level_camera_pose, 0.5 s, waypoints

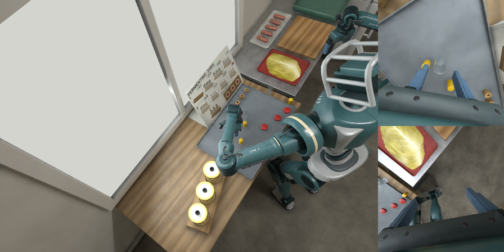R 617 1115 1030, 0 100 0, 94 0 34, 110. L 43 1294 670, 0 100 0, -26 0 97, 56. Base. Camera 1400, -14 87 48, 99 16 0
R654779508500600500594500534110 L511823417500600500474500597056 B500500500

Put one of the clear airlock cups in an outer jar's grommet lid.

L511833417500600500474500597056
